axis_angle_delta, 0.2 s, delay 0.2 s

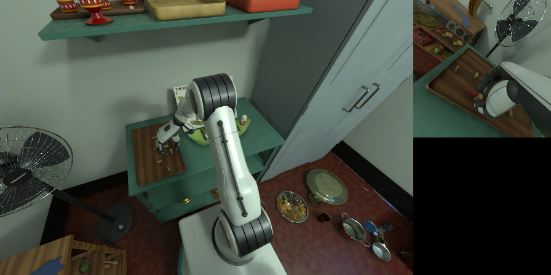R 597 141 42, 0 0 -100, -2 100 0, 28, tips 22 42 176, 34 92 177, 9 92 177, -14 57 92, -30 56 83. Base. Camera 15 130 788, 61 -23 -76, -35 -94 0

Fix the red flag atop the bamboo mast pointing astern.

position: 0.0 0.1 -0.3; rotation: 0.25 -0.96 -0.15 0.1; gripper: 3.2; thumb: 0.0 -0.3 0.1; index: 0.0 0.1 0.0; middle: 0.0 0.2 0.2; ring: 0.0 -0.1 0.2; little: 0.0 0.0 0.2
base: 0.0 0.0 0.0
